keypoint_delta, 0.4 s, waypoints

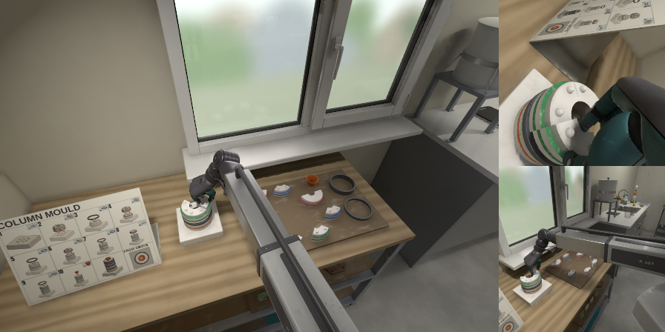R -172 736 603, 3 98 20, -98 7 -20, 7, tips 15 27 122, 15 65 123, 7 32 70, -8 28 64, -17 31 57. Base. Camera 883, 0 68 74, 100 0 0

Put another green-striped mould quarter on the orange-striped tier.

R500510500493500498506499501t500503499i500497499m500500500r500500499l500500501 B500500500
